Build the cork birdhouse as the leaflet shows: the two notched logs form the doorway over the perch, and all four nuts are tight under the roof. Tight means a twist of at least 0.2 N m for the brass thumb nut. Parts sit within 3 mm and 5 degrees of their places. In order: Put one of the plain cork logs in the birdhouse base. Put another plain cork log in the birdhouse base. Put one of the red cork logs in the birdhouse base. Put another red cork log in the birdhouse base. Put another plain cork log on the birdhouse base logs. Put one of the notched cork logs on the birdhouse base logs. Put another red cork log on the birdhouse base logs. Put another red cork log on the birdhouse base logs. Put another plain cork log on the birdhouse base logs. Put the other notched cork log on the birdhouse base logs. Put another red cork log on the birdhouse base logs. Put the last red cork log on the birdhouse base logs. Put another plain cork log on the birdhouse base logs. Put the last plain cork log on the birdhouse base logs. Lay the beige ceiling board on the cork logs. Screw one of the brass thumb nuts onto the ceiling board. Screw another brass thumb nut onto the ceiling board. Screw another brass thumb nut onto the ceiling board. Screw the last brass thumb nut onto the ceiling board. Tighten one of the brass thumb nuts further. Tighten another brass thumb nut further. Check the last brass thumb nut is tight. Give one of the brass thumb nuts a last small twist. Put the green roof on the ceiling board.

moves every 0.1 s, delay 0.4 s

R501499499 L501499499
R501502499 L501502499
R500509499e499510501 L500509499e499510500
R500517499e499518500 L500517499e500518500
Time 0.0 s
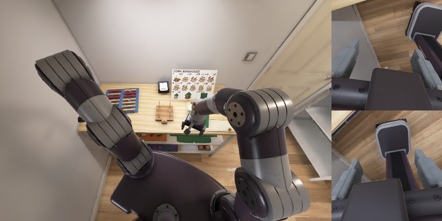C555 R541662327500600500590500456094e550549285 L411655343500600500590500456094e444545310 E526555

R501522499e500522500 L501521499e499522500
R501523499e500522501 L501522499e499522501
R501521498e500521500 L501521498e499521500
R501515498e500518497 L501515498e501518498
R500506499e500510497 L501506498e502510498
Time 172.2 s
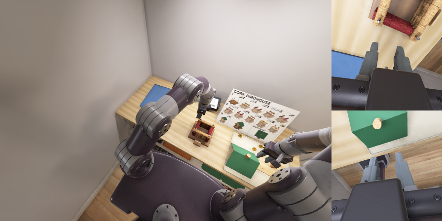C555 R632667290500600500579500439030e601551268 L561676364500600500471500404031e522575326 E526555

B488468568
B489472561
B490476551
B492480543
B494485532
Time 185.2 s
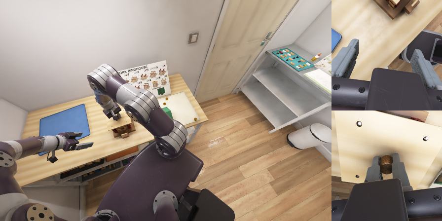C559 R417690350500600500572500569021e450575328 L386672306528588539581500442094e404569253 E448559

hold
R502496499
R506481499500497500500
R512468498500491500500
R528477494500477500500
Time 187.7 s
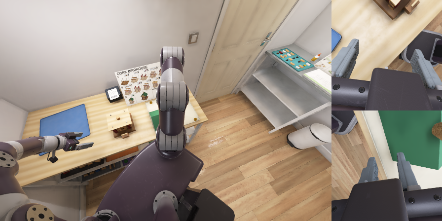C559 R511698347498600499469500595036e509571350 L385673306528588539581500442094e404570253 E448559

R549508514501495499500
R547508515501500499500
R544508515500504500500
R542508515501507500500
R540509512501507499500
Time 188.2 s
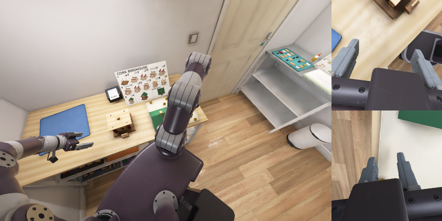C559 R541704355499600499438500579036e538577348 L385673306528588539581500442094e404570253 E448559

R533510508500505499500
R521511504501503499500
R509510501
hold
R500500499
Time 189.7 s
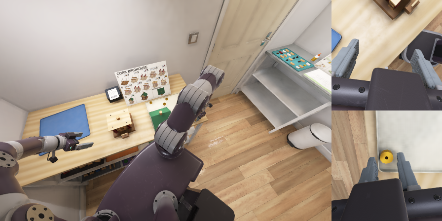C559 R564716363500600500446500584036e552592347 L385673306528588539581500442094e404570253 E448559

R500504499
R500504499500500501464
hold
R501500500500500500500
hold
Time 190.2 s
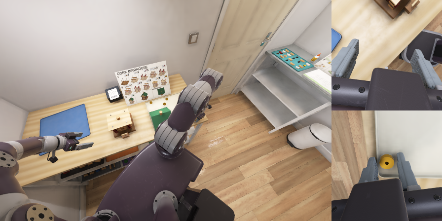C558 R564719364500600500447500585036e553595349 L385673306528588539581500442094e404570254 E448559

hold
R500500499501500500515
hold
R500500499500500500510
hold
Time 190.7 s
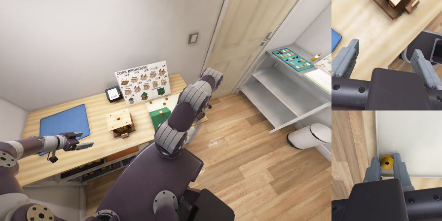C559 R564719363500600499447501585025e553595348 L385673306528588539581500442094e404570253 E448559

hold
R500497499
R500493499501501500500
R500492499501513500500
R500493498500529501500
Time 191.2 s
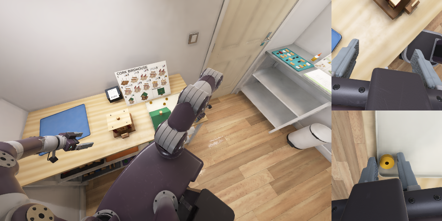C559 R564719363500600499447501585036e553595348 L385673306528588539581500442094e404570253 E448559

R500494498500540501500
R501494499500545500500
R500495500500546500500
R500495500500547500500
R500495499500547500500
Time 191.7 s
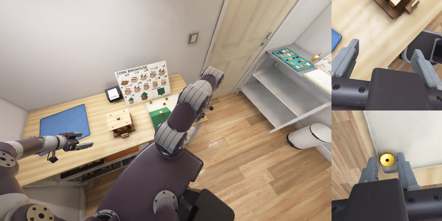C559 R564716363500600500484500599036e553592347 L385672306528588539581500442094e404570253 E448559

R500495499500547500500
R500495499500548500500
R500496499500547500500
R500497499500533500500
R500498499500513500500
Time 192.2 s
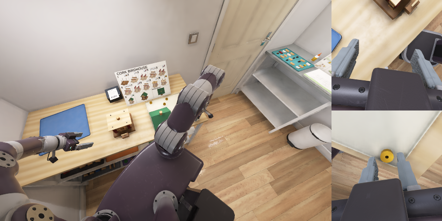C559 R564714363500600500560500580036e552590347 L385673306528588539581500442094e404570253 E448559

hold
hold
R500505498
R501511497
R502514498
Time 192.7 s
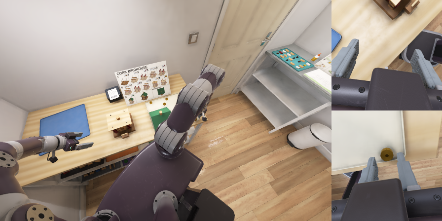C559 R564713363500600500594500534036e552589347 L385673306528588539581500442094e404570253 E448559

R501514499
R500510499
R499505498
hold
R500504499500500500464
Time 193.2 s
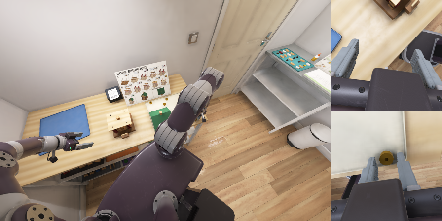C559 R565718363500600500594500534036e553593347 L385672306528588539581500442094e404570253 E448559

hold
hold
hold
R499503499
R496494500501499500500
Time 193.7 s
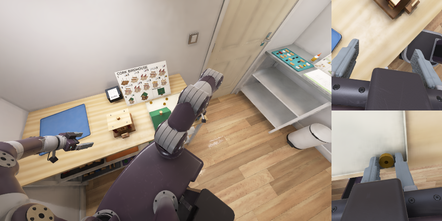C558 R566719364501600500594500534025e554595348 L385673306528588539581500442094e404570254 E448559

R491484502501496500500
R479478509500490501500
R465478514500485501500
R459479515500482500500
R457479515500479500500
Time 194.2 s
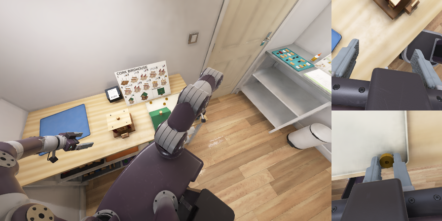C559 R563716364501600501593499537025e551592348 L385672306528588539581500442094e403570253 E448559

R455480514500478501500
R453480513500478501500
R452480511500477501500
R451480509500475501500
R451481507500472501500
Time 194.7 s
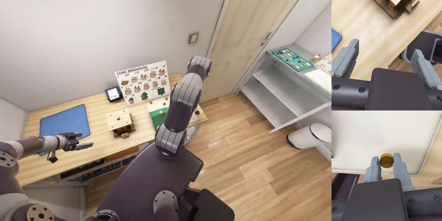C559 R541705372501600500574499567025e534581353 L385673306528588539581500442094e404570253 E448559

R451483504499470501500
R451486501500468501500
R451488497500466501500
R449488493500465501500
R448488491500464501500
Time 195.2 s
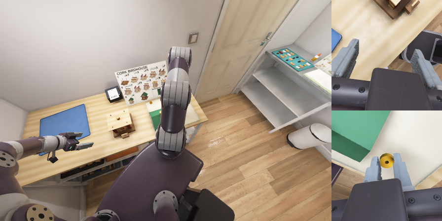C559 R515695377501600500533500594025e513572354 L385673306528588539581500442094e404570253 E448559

R448487489500463501500
R450485486499462501500
R450484482499462501500
R451486480500463501500
R453487479500462501500
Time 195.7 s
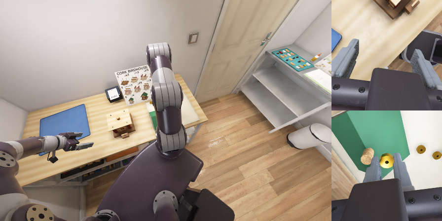C559 R487689374501600500467500594025e493567349 L386673306528588539581500442094e404570253 E448559

R455488478499463501500
R457488473499463501500
R458489469500464501500
R460490468500465501500
R462491468499465501500
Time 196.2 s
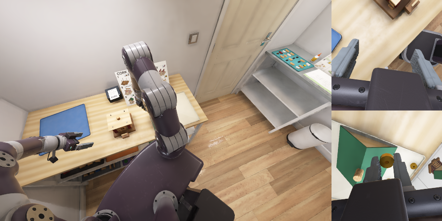C559 R461682364501600500413500549025e477562339 L386673306528588539581500442094e405570253 E448559

R466494470499469500500
R471497474499474500500
R481503483499483501500
R490507492500492501500
R497505497
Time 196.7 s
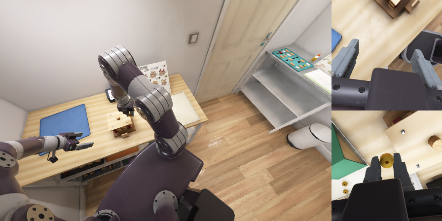C558 R439678348501600500401501485025e465559326 L386673306528588539581500442094e405570253 E448559

hold
hold
hold
hold
hold
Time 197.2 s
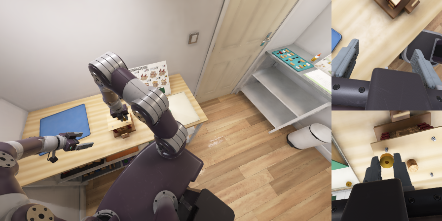C559 R433680343500600500405500470025e461561323 L386673306528588539581500442094e405570253 E448559

R501500500
hold
R501499500
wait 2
R501504499e501507500
R500509499
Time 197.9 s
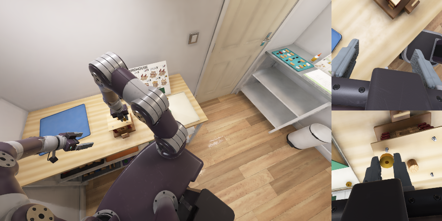C559 R434680343500600500405500470025e461561323 L386673306528588539581500442094e405570253 E448559

R500511500
R499512500
R500513499
R501510498
R501507498
R502505498
